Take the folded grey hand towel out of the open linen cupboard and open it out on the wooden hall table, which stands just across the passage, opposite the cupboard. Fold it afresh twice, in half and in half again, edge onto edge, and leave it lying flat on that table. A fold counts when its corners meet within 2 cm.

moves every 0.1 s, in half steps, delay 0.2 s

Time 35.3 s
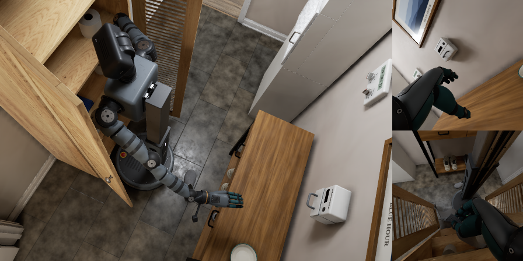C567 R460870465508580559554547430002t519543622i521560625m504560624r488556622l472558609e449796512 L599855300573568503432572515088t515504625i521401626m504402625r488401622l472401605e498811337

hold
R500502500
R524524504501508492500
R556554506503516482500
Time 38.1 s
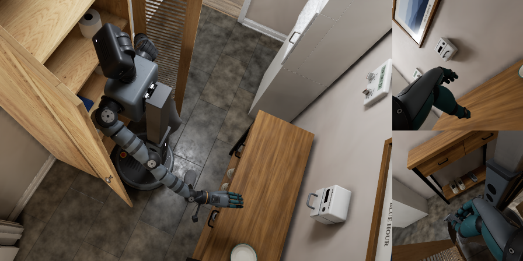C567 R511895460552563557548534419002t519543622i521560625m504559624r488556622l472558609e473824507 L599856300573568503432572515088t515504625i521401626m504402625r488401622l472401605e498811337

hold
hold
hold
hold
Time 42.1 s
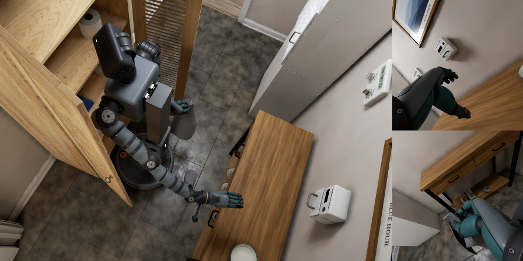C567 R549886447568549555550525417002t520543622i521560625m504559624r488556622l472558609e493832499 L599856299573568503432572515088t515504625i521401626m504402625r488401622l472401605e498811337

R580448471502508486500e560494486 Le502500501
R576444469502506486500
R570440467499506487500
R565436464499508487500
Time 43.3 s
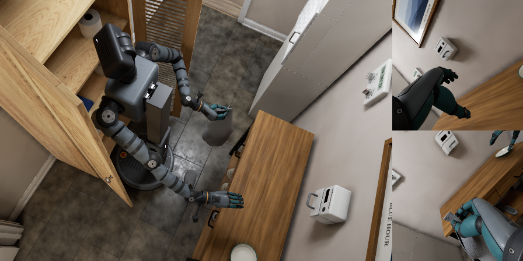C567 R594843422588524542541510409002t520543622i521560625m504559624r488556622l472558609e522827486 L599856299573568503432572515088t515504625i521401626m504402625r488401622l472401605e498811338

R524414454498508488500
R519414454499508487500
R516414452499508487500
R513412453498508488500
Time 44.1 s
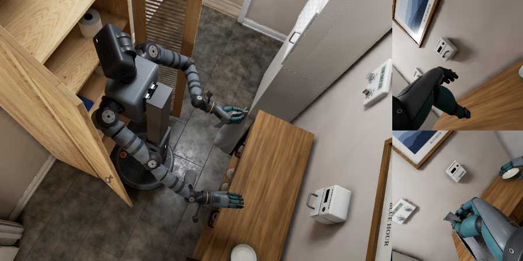C567 R603804401595508531531502405002t520543622i521561625m504559624r488556622l472558609e538819470 L599856299573568503432572515088t515504625i521401626m504402625r488401622l472401605e498811338

R496408459501508487500e522478453
R493408460501508487500e518478451
R491408459500508489500
R490412463502508490500
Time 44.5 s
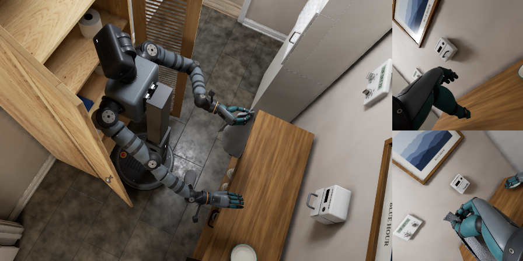C567 R604784391597500526526500403002t520543622i520561625m504559624r488556622l472558609e543813460 L599856299573568503432572515088t515504625i521401626m504402625r488401622l472401605e499811338

R491448479
R495484496501502498500
hold
R498498506
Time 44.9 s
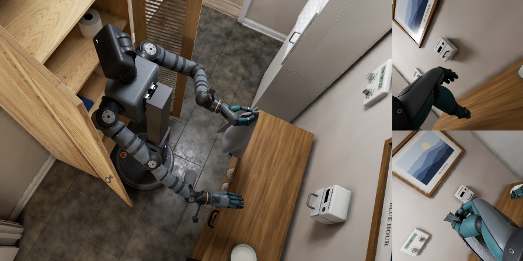C567 R602770383598495522522500402002t520543622i520561625m504559624r488556622l472558609e546807455 L599856299573568503432572515088t515504625i521401626m504402625r488401622l472401605e499811338

hold
hold
L493496506501500498500
L494492515504496495500
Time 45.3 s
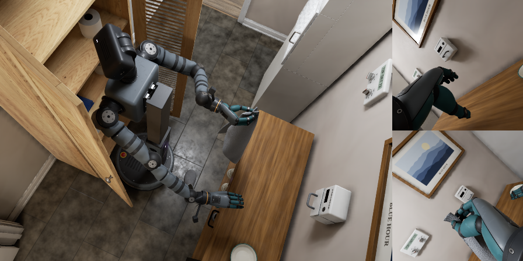C567 R602769384598494521521500402002t520543622i520561625m504559624r488556622l472558609e546807455 L599856299573568503432572515088t515504625i521401626m504402625r488401622l472401605e499811338

L496488531510488491500
L493482547519480486500
L489476563527472481500e497506501
L483472575535464480500e501504507
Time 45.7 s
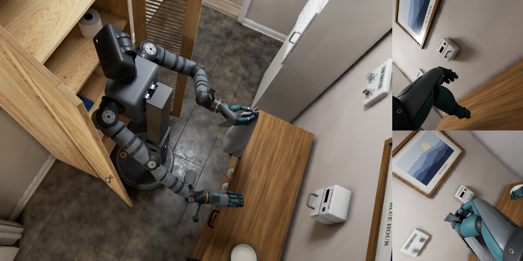C567 R602769384598494521521500402002t520543622i520561625m504559624r488556622l472558609e546807455 L600854305577562515436575516088t515504625i521401626m504402625r488401622l472401605e497813336

L474470587539458480500e498508504
L460468590541454480500e492510499
L448466587541452485500e492512499
L441466579540450488500e492508499
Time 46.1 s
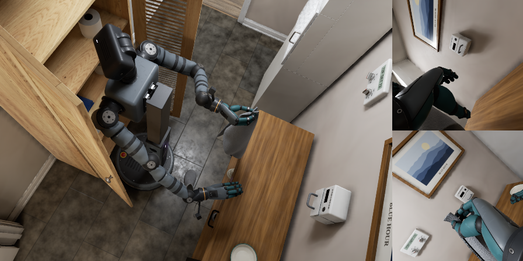C567 R602770384598494521521500402002t520543622i520561625m504559624r488556622l472558609e546807455 L596849321576544548442579519088t515504625i521401626m504402625r488401622l472401605e496814337

L436468571537452490500e494508500
L439474557529458493500e494508500
L447478543521466496500e496504498
L460482529516476498500e498502499
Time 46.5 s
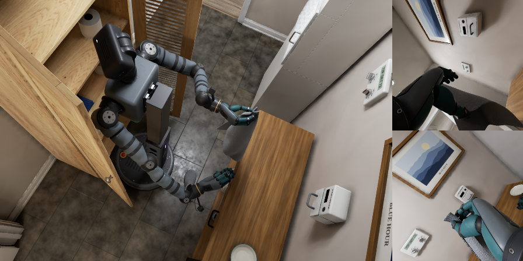C567 R602769384598494521521500402002t520543622i520561625m504559624r488556622l472558609e546807455 L584842338555519581442579521088t515504625i521401626m504402625r488401622l472401605e494817337

L475488518510488498500
L487494510503496499500
hold
hold
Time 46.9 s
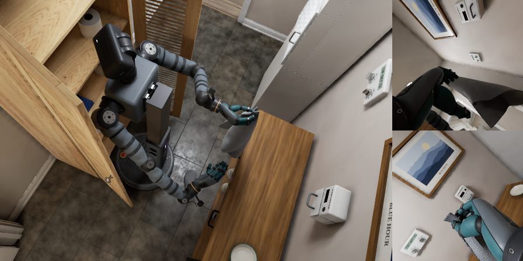C567 R602769384598494521521500402002t520543622i520561625m504559624r488556622l472558609e546807455 L577839343542509590441578520088t515504625i521401626m504402625r488401622l472401605e493817337

L496496505
hold
hold
hold
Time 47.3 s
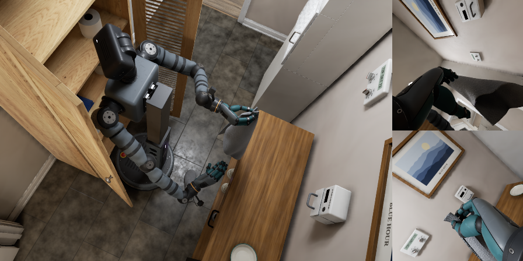C567 R602769384598494521521500402002t520543622i520561625m504559624r488556622l472558609e546807455 L577839343542510590440578520088t515504625i521401626m504402625r488401622l472401605e493817336

hold
hold
hold
hold
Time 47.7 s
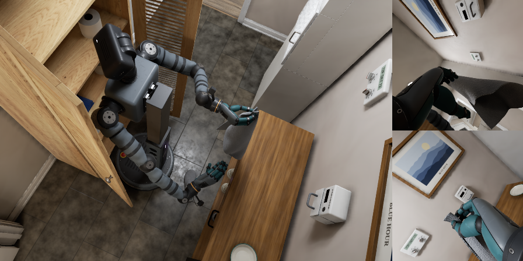C567 R602769384598494521521500402002t520543622i520561625m504559624r488556622l472558609e546807455 L577839343542510590440578520088t515504625i521401626m504402625r488401622l472401605e493817336

hold
hold
hold
hold
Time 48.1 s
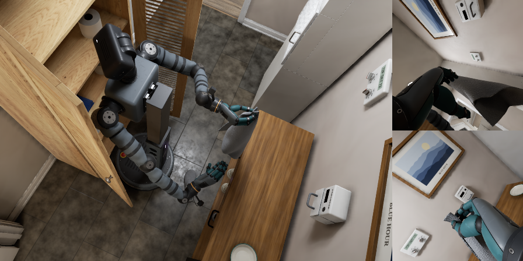C567 R602769384598494521521500402002t520543622i520561625m504559624r488556622l472558609e546807455 L577839343542510590440578520088t515504625i521401626m504402625r488401622l472401605e493817336

hold
hold
hold
hold
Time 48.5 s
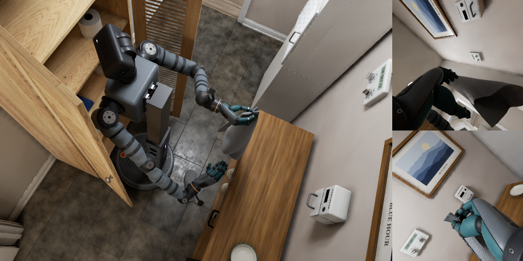C567 R602769384598494521521500402002t520543622i520561625m504559624r488556622l472558609e546807455 L577839343542510590440578520088t515504625i521401626m504402625r488401622l472401605e493817336

hold
hold
hold
hold
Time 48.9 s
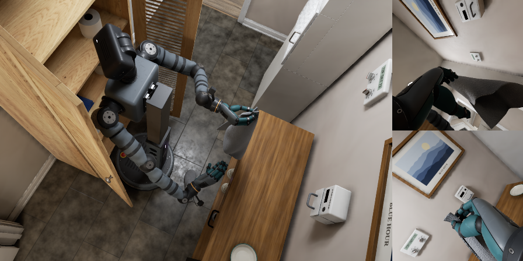C567 R602769384598494521521500402002t520543622i520561625m504559624r488556622l472558609e546807455 L577839343542510590440578520088t515504625i521401626m504402625r488401622l472401605e493817336

hold
hold
hold
hold
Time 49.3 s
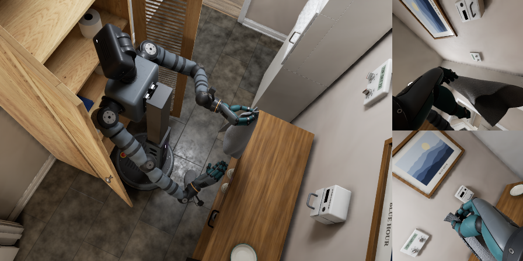C567 R602769384598494521521500402002t520543622i520561625m504559624r488556622l472558609e546807455 L577839343542510590440578520088t515504625i521401626m504402625r488401622l472401605e493817336

hold
hold
hold
hold
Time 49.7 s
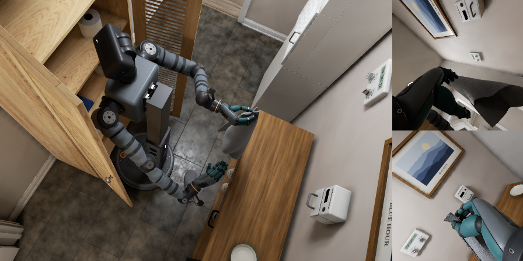C567 R602769384598494521521500402002t520543622i520561625m504559624r488556622l472558609e546807455 L577839343542510590440578520088t515504625i521401626m504402625r488401622l472401605e493817336

hold
hold
hold
hold
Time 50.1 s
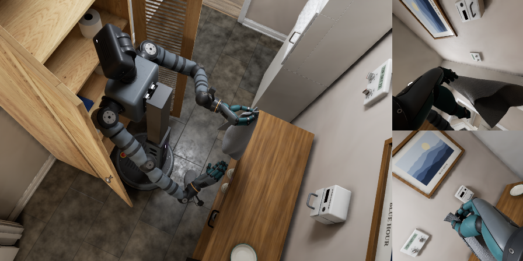C567 R602769384598494521521500402002t520543622i520561625m504559624r488556622l472558609e546807455 L577839343542510590440578520088t515504625i521401626m504402625r488401622l472401605e493817336

hold
hold
hold
hold
